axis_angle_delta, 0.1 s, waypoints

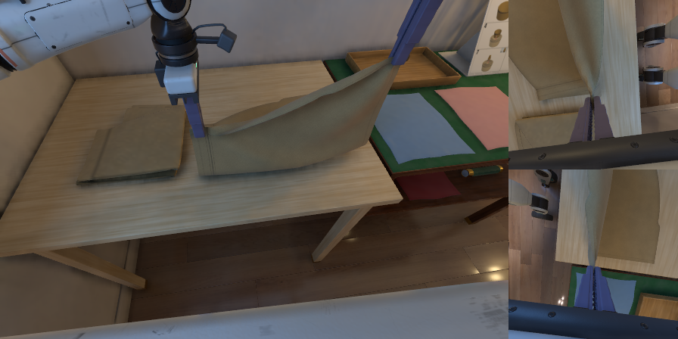R 559 -339 1075, -1 0 -100, 100 5 -1, 3. L 527 82 943, -2 0 -100, -100 -5 2, 5. Base. Head -6 54. Camera 142 -7 1311, 58 -6 -81, -10 -100 0

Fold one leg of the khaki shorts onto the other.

right position: -0.6 0.0 0.0; rotation: -0.28 -0.25 0.93 1.0; gripper: 0.6
left position: -0.6 -0.1 0.1; rotation: 0.11 -0.99 0.12 0.3; gripper: 0.0
base: 0.5 0.0 0.0
head: 0.9 -0.3
